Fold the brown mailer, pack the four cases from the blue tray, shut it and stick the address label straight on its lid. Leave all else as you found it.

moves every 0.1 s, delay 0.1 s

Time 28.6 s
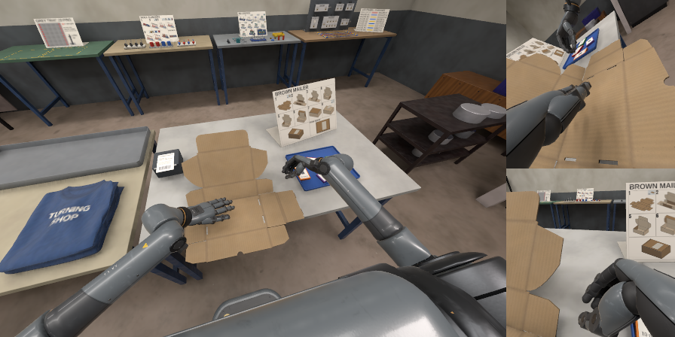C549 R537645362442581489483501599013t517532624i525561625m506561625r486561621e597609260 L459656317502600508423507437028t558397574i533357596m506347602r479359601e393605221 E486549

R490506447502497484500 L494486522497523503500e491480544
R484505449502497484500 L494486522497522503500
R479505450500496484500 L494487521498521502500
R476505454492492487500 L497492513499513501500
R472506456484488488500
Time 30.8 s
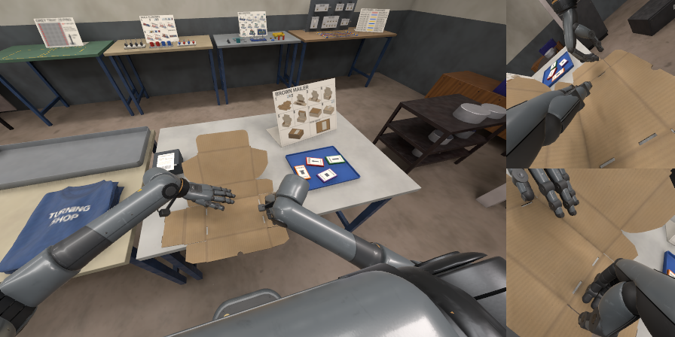C549 R518650316504593464475536590013t517532624i525561625m506561624r486561621e594612258 L456649329499600503404500473029t561399575i533358597m506348602r479359601e389594246 E486549

Lt479584544i497527519m500533518r502523516
Lt445582530i498518511m500531511r503527514
Lt450556512i499513506m500519505
Lt466529499
Lt485513496r500504501
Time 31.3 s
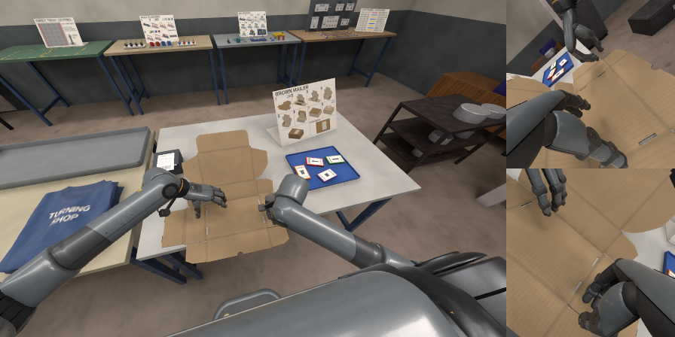C549 R518650316504593464475536590013t517532624i525561625m506561624r486561621e594612258 L456649329499600503404500473094t533500625i530389621m506390624r482389620e389594246 E486549

Lt492506498r500502500
hold
hold
hold
R494503489497500497500i500501499m500501500r500501500 L512517500500502500500t500499500i500503501m500502500r500502500
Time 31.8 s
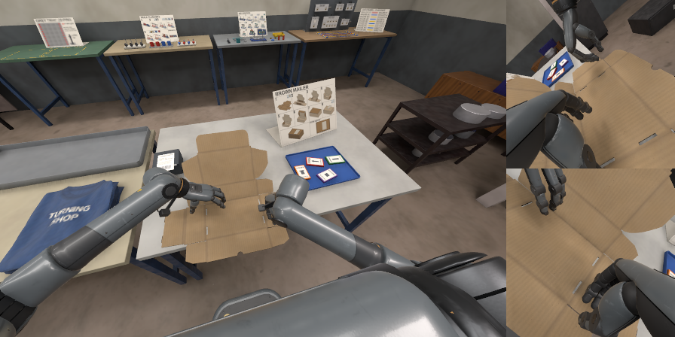C549 R518650316504593464475536590013t517532624i525561625m506561624r486561621e594612258 L456649329499600503404500473096t517513622i529394623m506392625r482393621e389594246 E486549

R488506478497500492500t500494500i501507499m500507500r499507500 L522532501500504500500t500494502i499511502m500507500r501507500
R485507473511503488500t500488500i501512500m500512500r499511500 L517531500t500489502i498516501m500512500r501512500
R486507472527507488500t500487500i501513500m500513500r499511500 L506521500t500485501m500511500r501512500
R489505473537506497500r499508500 L501511498t500488500i500503500m500511500r501511500
R493504477540502507500e525486472 L498506498t500497499i500502500m500505500r500505500
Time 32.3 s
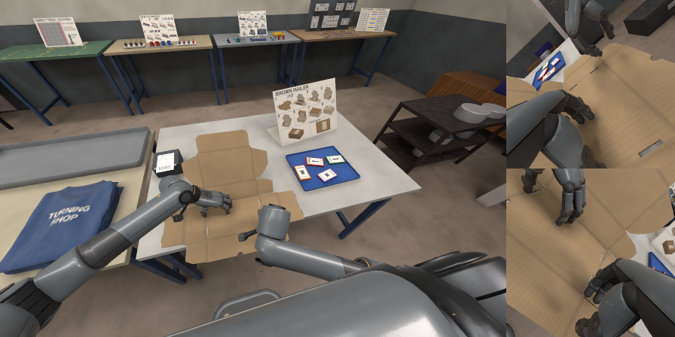C549 R512653304518597486487517598037t517520624i526574625m506574625r485573621e591614257 L463660329500600504403501477077t517500624i528410625m506403624r483406621e395599248 E486549

R495506481541500512500m500501500e525484475 Lt500496500m500505500r500503500
R495509482538498513500e517488482 Lm500505500
R491513478526493514500e514489493 Lt501483500i500506500
R490517477514488514500 L498506498499500501500t501472498i499513500m500507500
R491523484508489511500 Lt502469497i499516500m500508500
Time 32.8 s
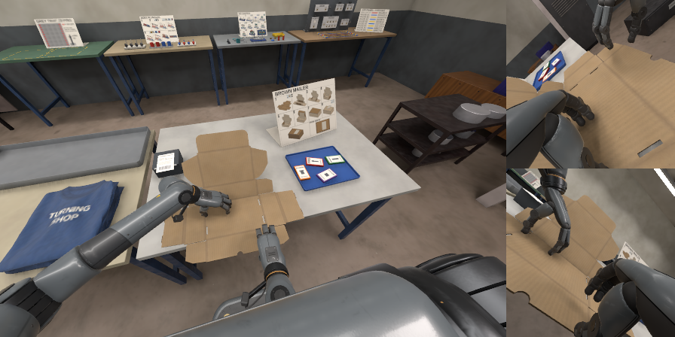C549 R507657295495588547487453587042t517517624i526576624m506576625r485576621e600608247 L462661330500600504403501476071t517497623i527410624m506409624r484411621e394599249 E486549

R493526493506492507500 L500506499t501478499i499512500
R493517505504496504500 Lt501498500i500503500
R493505515502499502500 Lt499520502i500495500m500499500r500503500
R493501519501500501500 Lt499524501i501489500m500495500r500501500
R496500512501500500500 Lt499526500i501488500
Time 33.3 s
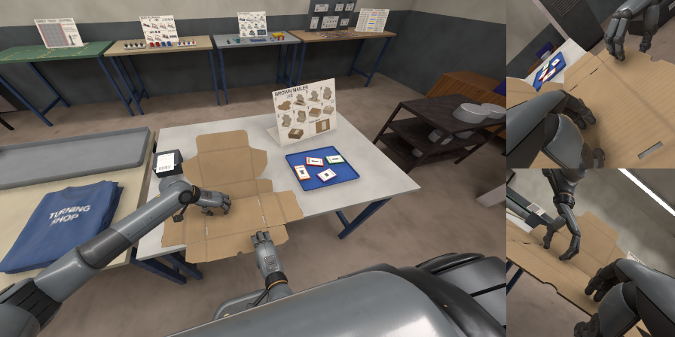C549 R503664296482582554484443581042t517517624i526576624m506576625r485576621e600608250 L463660330500600504403501476044t518478623i527418624m506415624r484412621e394599249 E486549

R499500505 Lt499524500i501491500r500499500
Lt499521499i500499500r500499500
Lt500512499
Lt500496500i500502500
Lt500491501i500503500m500501501
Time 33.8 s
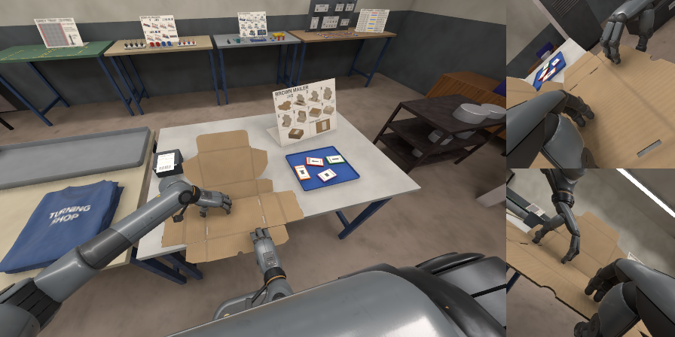C549 R502664298482582555484443580042t517517624i526576624m506576625r485576621e599609251 L463661330501600504403501476080t517506622i528408624m506410624r484411621e395599249 E486549

L500500501500500500500t500491501i500504500
Lt500492501
Lt500493501
hold
Lt500495500
R500500501 L500502499t500495500
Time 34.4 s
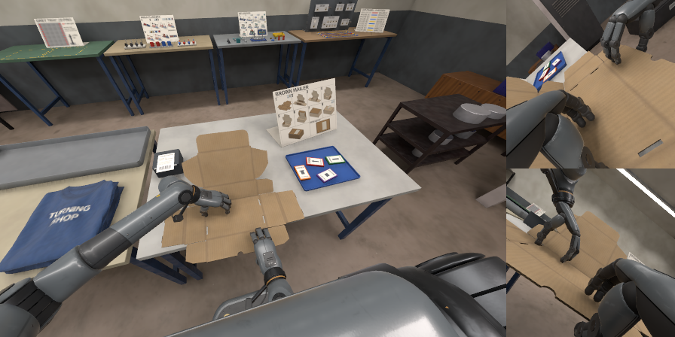C549 R502664298482582555484443580042t517517624i526576624m506576625r485576621e599608251 L463660330500600504403501476069t517497624i527412624m506411625r484411621e395599248 E486549

R498500504 L499505498499500501500m500501500
R497500506 L499507498t500495500
L499508498
Lt501495500i500499500
Rt500501500 Lt501494500m500502500
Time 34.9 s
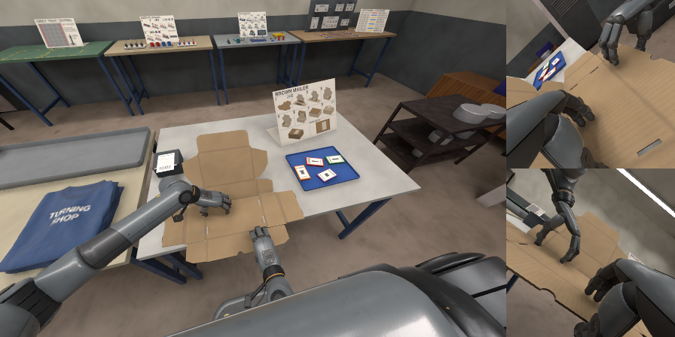C549 R502664300482582555484443580043t517517624i526576624m506576625r485576621e599609252 L462661330500600504403501476069t516496623i527412624m506410624r484411621e395599249 E486549

hold
Ri500497500m500496500r500497500 Li500499501
R500500502i500496500m500495500r500496500 Lt501494501
Ri500496500m500495500r500496500 Lm500503501
Ri500496500m500495500r500496500 Lt501494501m500501501
Rt500501500i500496500m500495500r500496500 Lm500499500
Ri500496500m500495500r500496500 L500508498
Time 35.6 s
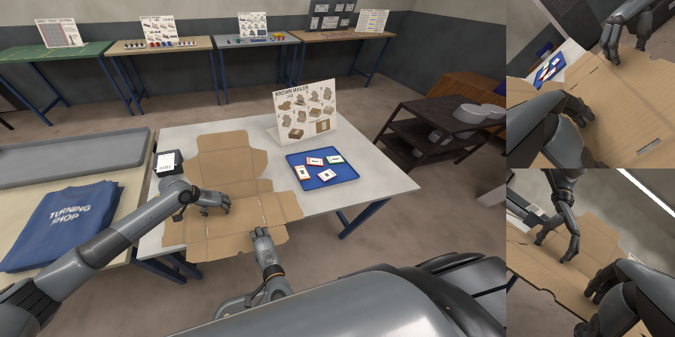C549 R502664300482582555484443580038t517517624i526571624m506570625r485571621e599609252 L462660330500600504403501476067t517495624i527411625m506412625r484411621e395599249 E486549

Ri500496500m500499500r500496500
R500501501500499500500t500501500i500496500r500496500
Rr500496500
Ri500496500r500496500
Ri500496500r500496500
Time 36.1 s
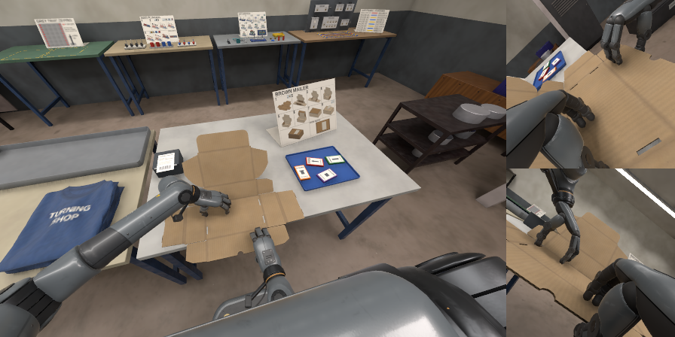C549 R502664300482582555483442580034t517516624i525565624m506568625r486565621e599609252 L462660330500600504403501476067t517495624i527411625m506411625r484411621e394599249 E486549

Ri500496500r500499500 Lt501495500
Rt500505500i500499500
Rt501510499i500498499m500498499 Li500500499
R500499502497500500500t501511499i500497499m500497499
R500492503489500498500t500509499i500496499
R499485506485502496500t500508499i500495499m500497499r500498499
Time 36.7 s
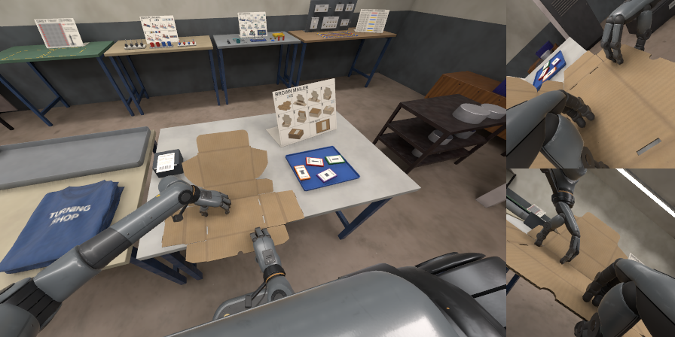C549 R502664300482582554483443581029t517519623i525563624m506567624r486564621e599608252 L462660330500600504403501476068t516495624i527411624m506411624r484411621e394599249 E486549

R497481510489506494500t500508499i500495499m500497500r500499500
R495481512493509493500t501510499i500496499m500497500 Li500501501
R494486513493511491500t502511498i500497499
R493490513489510490500t503513498i500497499m500497499r500499500e471520501
R494493512483506491500t503512498i500497500e475516506
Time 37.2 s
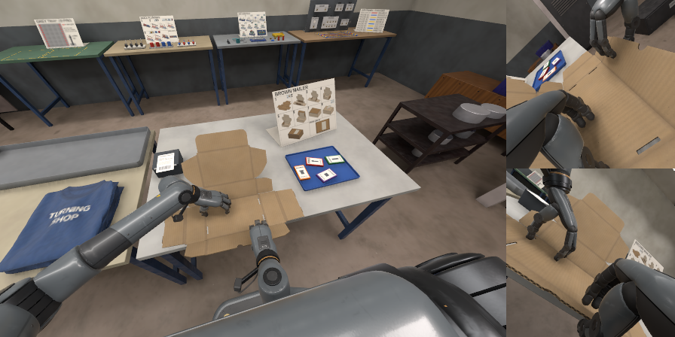C549 R501657303497593537488463592019t515524623i524556623m506563624r486562621e594612249 L462660330500600504403501476068t517495624i527411625m506411624r484411621e394599249 E486549

R496495511479502492500t502511498i500496499m500497499r500499500 Li500502500
R497496508483501494500t502511498i500496499m500497500r500499500
Rt502511498i500496499m500497500r500499500
Rt502510498i500495499m500497500r500498500 Lm500499501
R499500502500500500500t502510497i499493498m500496499
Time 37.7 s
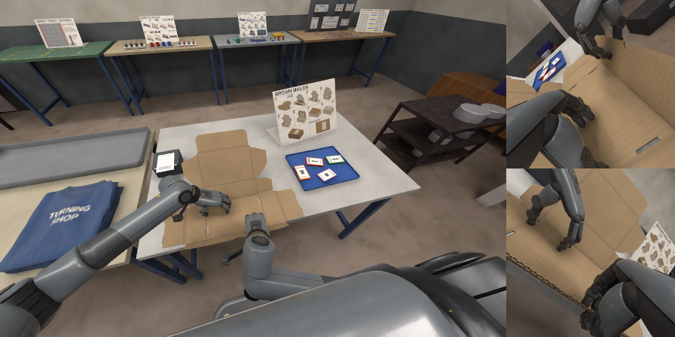C549 R500655306510599511490490599005t516534621i524553623m506558623r486561621e585618252 L462660330500600504403501476068t517495624i527411625m506411624r484411621e394599249 E486549

Rt502511497i499491497m500496499r500498499
Rt502512496r500498499
R500501501t503514496i499489496m500497500 L500501501500500500500i500503500
Rt503515495m500497499
Rt503516495i499488495m500496499 L500501501t501496500i500501500
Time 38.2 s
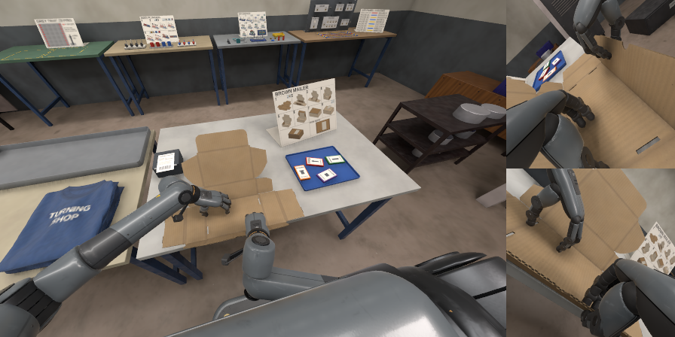C549 R500654306510599512490489599002t516535621i524552623m506555623r486558620e585618252 L462660330500600504403501476066t517494624i527412625m506411625r484411621e394599249 E486549

Rt503517494i499487494 Lt501498500i500499500
Lt501499500i500498500
R499502502496500500500t503519493i499486494m500495498r500499500 L500502500t501500500
R498501510483498501500 L499505499499500500500t500501500
R497501518471496504500t504520492i499485493m500494498 L499508497t500501500
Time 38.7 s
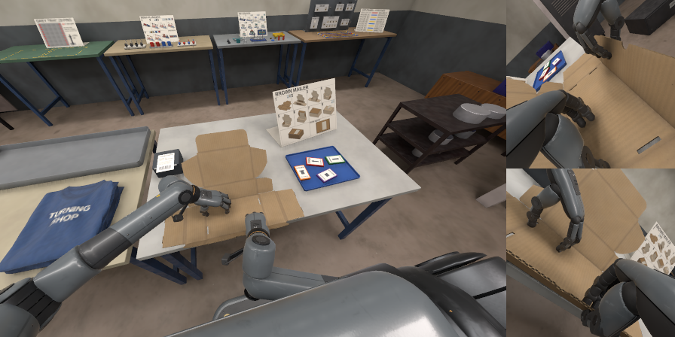C549 R500654306509599511489490599001t516536621i524552623m506555623r486558620e585618252 L462660330500600504403501476064t518492624i527412625m506411625r484411621e394599249 E486549

R497502519472494507500t504522492i499485493r500499500 Lt500502500m500500499
R497503516477495508500t504523491i499485493 Lt501502500
R497505515480498504500t504526489i499483492m500495498r500499500 Lt501503500
R497507515480500499500e481503525
R496508515480500496500t504528488i499482492r500498500 Lt501503500
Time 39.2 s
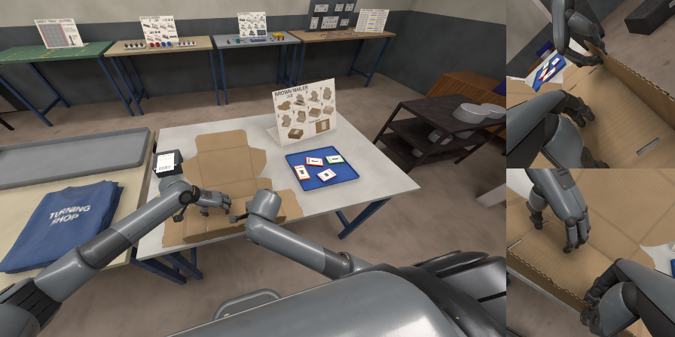C549 R499653313500595468481531593000t517535622i524550623m506551622r487556620e578620260 L462660330499600504403501476065t516493623i527412624m506411624r484411621e394599249 E486549

R497508513484500496500t504529487i499482491
R499505501498500500500t504530486r500498499 Lt502504500
R502502489513500503500t504531486i498481490m500496499r500498499 L498508498499500500500
R503501482519500504500t505531485i498480489 Lt502505500
R503502483518500504500 L498508498499500500500
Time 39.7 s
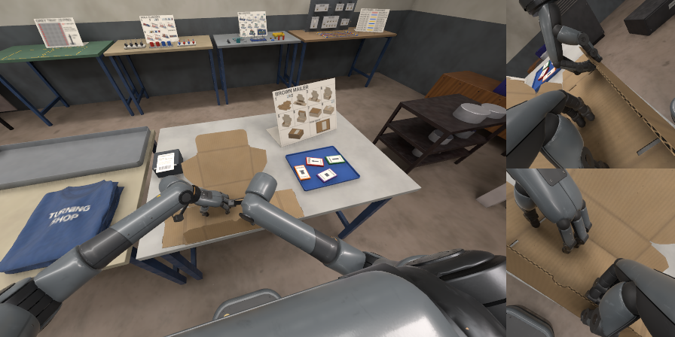C549 R498654315502591458481541589000t516536622i524550624m506551622r487554619e575620264 L463660330500600504403500476066t516493623i527412624m506411624r484411621e394599249 E486549

R501504490510499502500
Ri498478488m500494497 Li500499501
Lt502505501i500498501
R499505498498500500500 L497508498
Lt500501500i500498500
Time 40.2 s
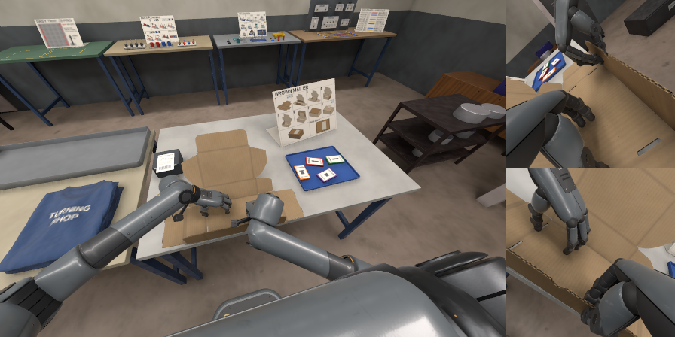C549 R499653312499597476480523595000t516536622i524550624m506551623r487553619e582619257 L462660330500600504403501476069t518497624i527412625m506411624r484411621e394599249 E486549

R499503498
R499501499 L497508499
R498501505498499500500 L496508504499499501500t499501500
R498501510499498500500 L495508507500498501500t499500500
R498501509 L495508507
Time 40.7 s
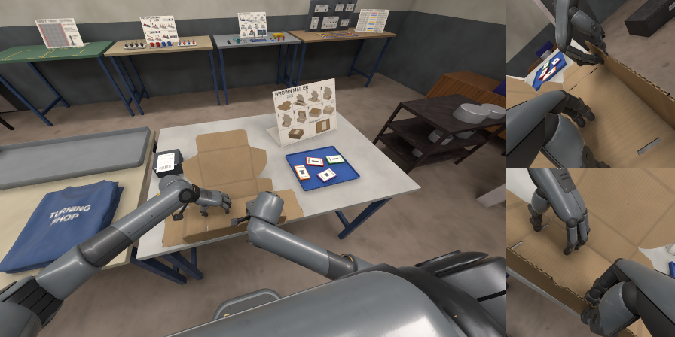C549 R499653313498597475479524595000t516536622i524550624m506551623r487553619e581619258 L462660331500600503403501476069t519497624i527411625m506411624r484411621e395599250 E486549

R499501505499499500500 L497508504500499501500
Lt497500500
hold
R499502502 Lt496500499
R499505502
R499508502499499500500t504531485i498477487m500496498 L496505501t497499499i500500499
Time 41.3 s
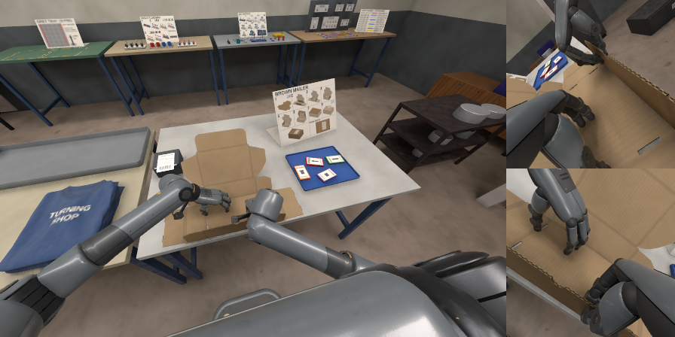C549 R499653315499597475478524595000t516536622i524550624m506551623r487553619e581619259 L462660332500600503403501475069t518496624i527411625m506411624r484411621e395599250 E486549

L492494500
L490485500
L494486501t501500501
L498495500i500501501
hold
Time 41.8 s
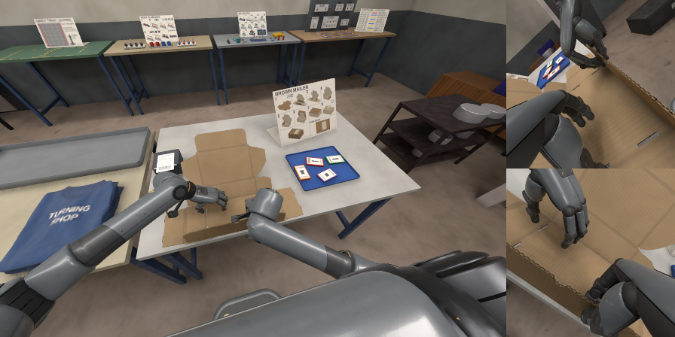C549 R499653315499597475478524594000t516536622i524550624m506551622r487553619e581619259 L459656331499600503403500474068t515495623i527411624m506411624r484411621e393597249 E486549

Lt501500500
L499500500499498500500t501497500i500504500m500504501r500504500
L494495498496490499500t501492500i499509500m500509501r501509500
L490491496493481497500t500489500i499511500m500512500r501512500
L488489495492478497500t500489500i499511500m500512500r501512500
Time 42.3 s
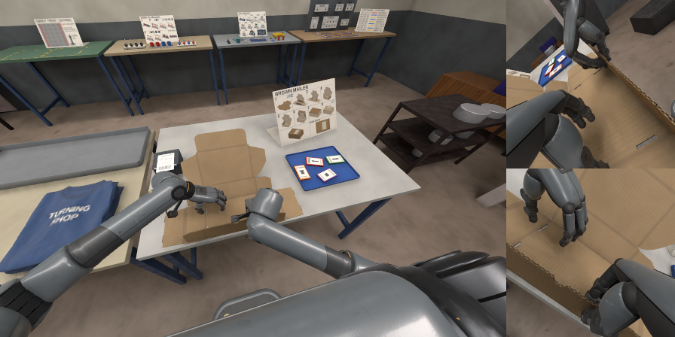C549 R498653315499597475478524594000t516536622i524549624m506551622r487553619e581619259 L458655330500600500405500468061t517492624i527415625m506415625r484415621e392597247 E486549

L486489494492476497500t500490500i500505500m500505500r500505500
Ri498477487m500497500 L478488494489470497500t500498500i500505500m500505500r500504500
L469488495487464496500t500498500
L465489496486463496500t500498499m500502499r500502500
L464491497487466496500t501487498i499507499m500504499
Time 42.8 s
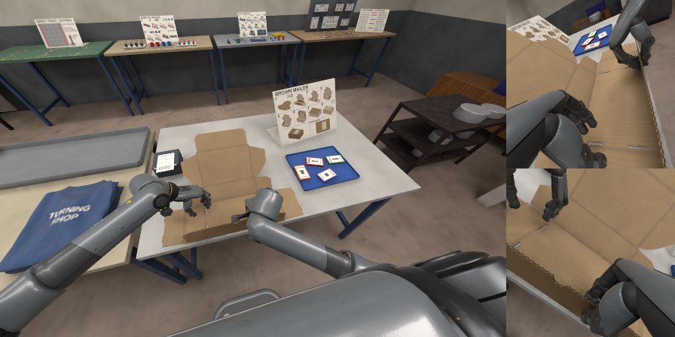C549 R498653315499597475478524594000t516536622i524549624m506551623r487553619e581619259 L447648327511598484435495424038t517481624i526427625m506427625r485427621e386595236 E486549

L464493500488468496500t500498500i500502500m500501500
L464497503489470496500t500492499i500505499m500503500
L463501507490473497500t499505501i500497500m500499501
L465506512491475497500
L471512518492478498500m500498500
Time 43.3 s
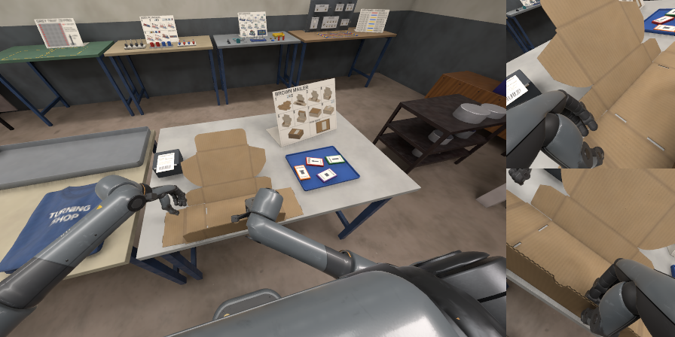C549 R498653315499597475478524594000t516536622i524550624m506551623r487553619e581619259 L428645327531592476488479403026t517473623i525432624m506430624r485428621e383593228 E486549

L478517523493481498500t500502500
L487522526494483498500
L497523525495486499500
L512515517497492500500
L525507509
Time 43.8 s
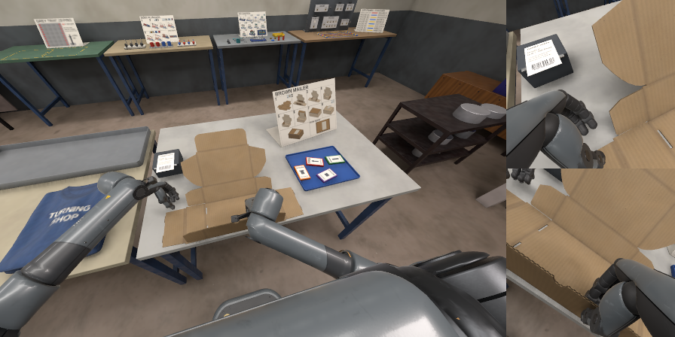C549 R499653315499597475478524594000t516536622i524549624m506551623r487553619e581619259 L419654338544587477520466408034t516478623i526428624m506428624r485428621e388597236 E486549

L531504506
L530502501
L522493481
L515487463502500501500
Rt504530485i498476486 L519490459509500503500
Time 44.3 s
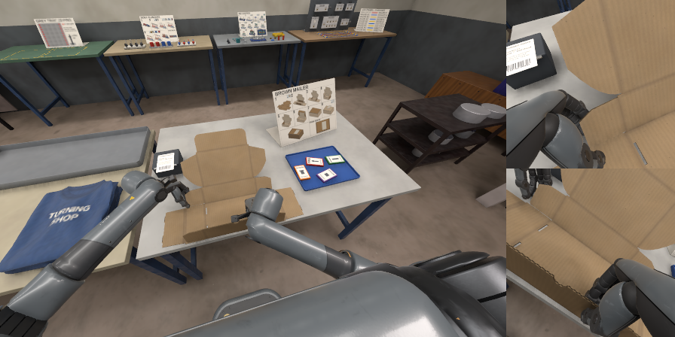C549 R498653315499597475478524594000t516536622i524549624m506551623r487553619e581619259 L432654337544587478522465409034t516478623i526428625m506428624r485428621e392601237 E486549

L528497466516501504500
L535503478518501504500
L538507490519501504500i500502500
L535509502519500504500
L530511510518500504500i500502500
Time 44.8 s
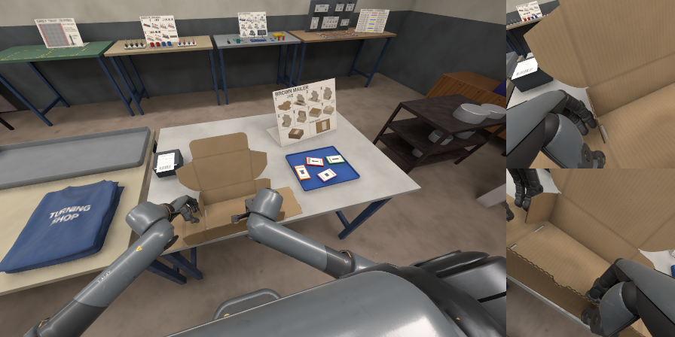C549 R498653315499597475477524594000t516536622i524549624m506551623r487553619e581619259 L447653323537593503524493403034t516478623i526427625m506428624r485428621e396607215 E486549

L523512516516501503500
L517511518514501503500
L509507512508500502500i500499500
hold
hold
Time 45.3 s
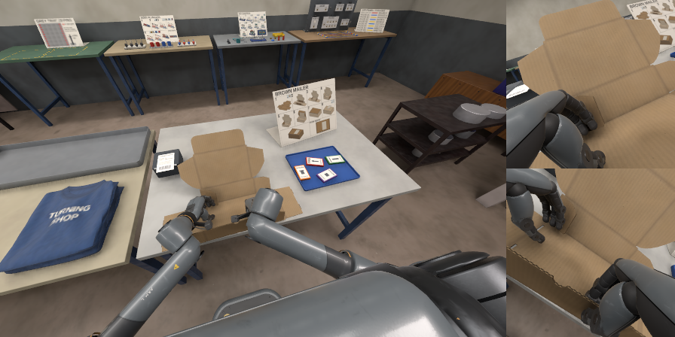C549 R498653315499597475477524594000t516536622i524549624m506551623r487553619e581619259 L458657330532591527523520405033t516478623i526430624m506428624r485428621e410617212 E486549

Li500498500
L495500495499500498500t500505500i501493500m500496500r500496500
L482500481497500492500t500509500i501487500m500491500r499491500
L470499471495500487500i501487500
L463498470494500486500i501490500e460463475
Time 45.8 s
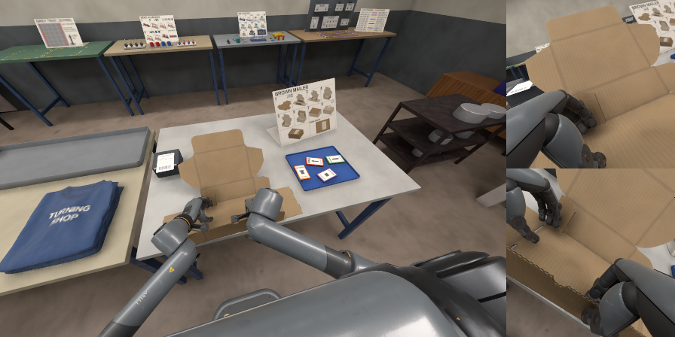C549 R498653315499597475477524594000t516536622i524549624m506551623r487553619e581619259 L454657326536590526525517405043t516482623i526423624m506424624r485424621e407615207 E486549

L460496475494500486500i500499500
L457496479494500486500i500503500
L458495480495500487500i500504500
L464494477498500491500
L475495472500500494500
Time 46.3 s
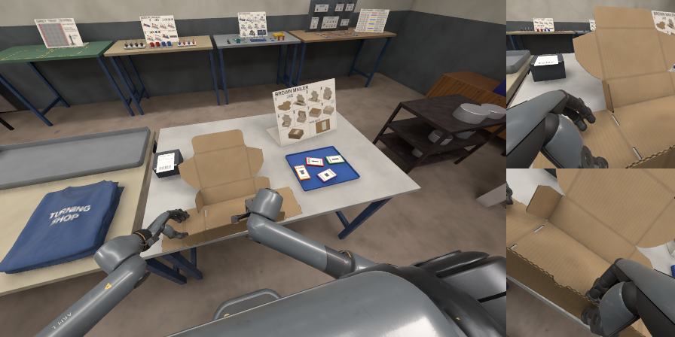C549 R498653315499597475477524594000t516536622i524549624m506551623r487553619e581619259 L433655312559579517527501404053t516487623i527418624m506419624r484419621e386590198 E486549

R501507499 L489496466501500495500i500501500
L504496465501500495500
L519497471501500495500
L531498484501500495500
L541499504
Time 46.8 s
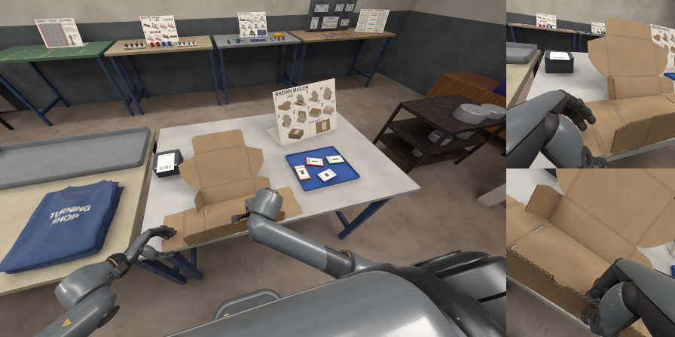C549 R499653315499597475477524594000t516537622i524549624m506551623r487553619e581619259 L430652295566572519527500404052t516487623i527419624m506419624r484419621e384577186 E486549

Rt504529486i498475485 L537500523
L514500540
L498500547
L501500543
L512500533
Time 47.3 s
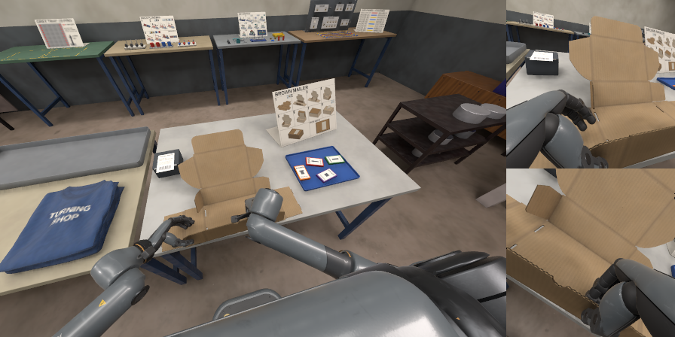C549 R498653315499597475477524594000t516536622i524549624m506551623r487553619e581619259 L443651308568571519527500404052t516488623i527419624m506419624r484419621e389593193 E486549

L522499523t501498500
L526500515
L527502509t504498500
R500507499499499500500 L528505504t505498501e520520503
L527506502t505499501
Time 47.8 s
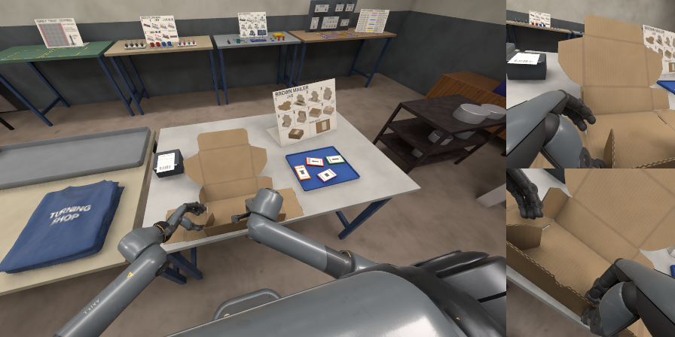C549 R499653315499597475478524594000t516536622i524549624m506550623r487553619e581619259 L453651320568571518526500403052t514487623i527419624m506419624r484419621e395605203 E486549

L515505499
L488502494t503502500
L465499491t501503500
L456498490
L456497491t498502500
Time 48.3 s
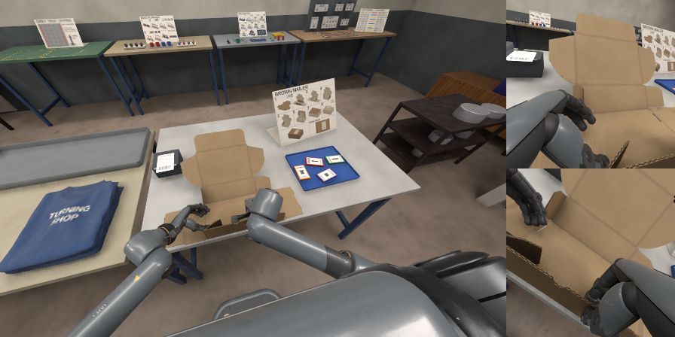C549 R498653315499597475477524594000t516535622i524549624m506550623r487553619e581619259 L453652318568571519527499404051t519486624i527419624m506419624r484419621e395604201 E486549

L457497491
L464497492t498500500
L480499497
L494500500
hold
